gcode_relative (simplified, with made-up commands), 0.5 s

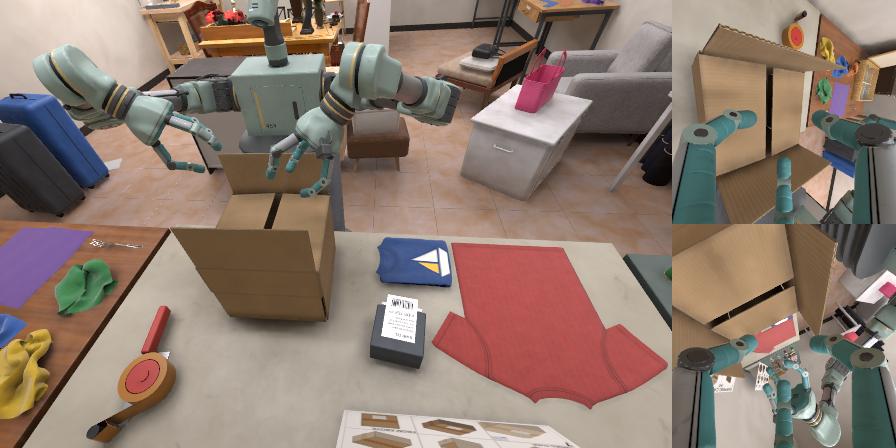R 499 -52 1237, -18 66 -73, -56 54 63, 65, tips 0 -42 147, 35 20 146, -35 20 146. L 552 132 1206, 20 -62 -76, 53 -58 62, 69, tips 0 43 146, 37 -21 147, -36 -21 147. Base. Camera 1032 293 1561, -70 -11 -71, -9 99 -7

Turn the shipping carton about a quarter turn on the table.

T1 G91 G1 X-29.8 Y-5.1 Z9.4 A-9.0 B-9.1 C15.3 S69.0
T2 G91 G1 X27.2 Y4.1 Z13.7 A4.1 B7.0 C15.5 S69.2
